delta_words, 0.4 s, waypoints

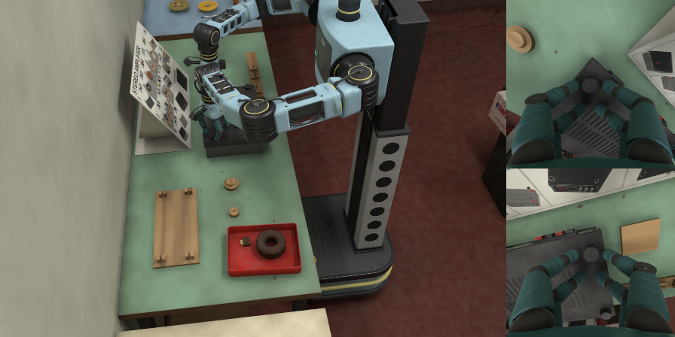R -186 1111 1438, 0 100 0, 10 0 99, 31, tips 19 -23 131, 19 24 131, -19 15 129, -19 -15 129. L -167 1112 1219, 0 100 0, -73 0 68, 31, tips 19 24 131, 19 -24 131, -19 -14 128, -19 14 129. Base. Camera 2030, -3 73 68, 100 4 0

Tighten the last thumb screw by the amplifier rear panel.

R left 8 away 18 ccw 62 open 1t500499500i500499500m500507501r500492501 L left 20 down 2 away 4 ccw 63 open 1t499500500i500499500m500491503r500508503 B500500500
